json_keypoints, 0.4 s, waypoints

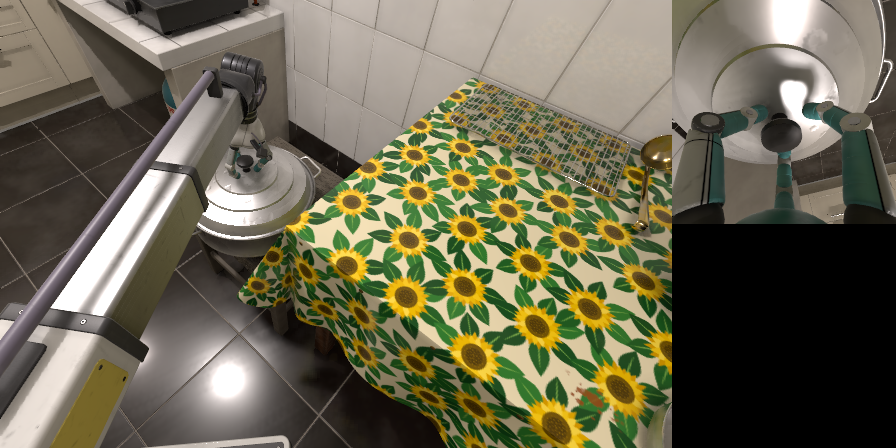R 844 -139 642, -1 12 -99, 0 99 12, 48, tips 0 -29 144, 28 16 146, -29 17 146. Camera 212 -277 1225, 60 -11 -79, -8 -99 8
{"arm": {"points": [845.1, -153.6, 761.2, 844.4, -172.1, 637.9, 844.2, -105.0, 646.3], "thumb": [0.0, -29.3, 144.4], "index": [27.9, 16.1, 146.2], "middle": [-29.2, 17.3, 146.3]}}

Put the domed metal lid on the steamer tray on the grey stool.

{"arm": {"points": [845.6, -154.6, 760.8, 844.7, -182.1, 636.4, 844.5, -97.2, 647.0], "thumb": [0.0, -48.8, 147.4], "index": [32.2, 18.9, 146.4], "middle": [-32.3, 18.6, 146.7]}}
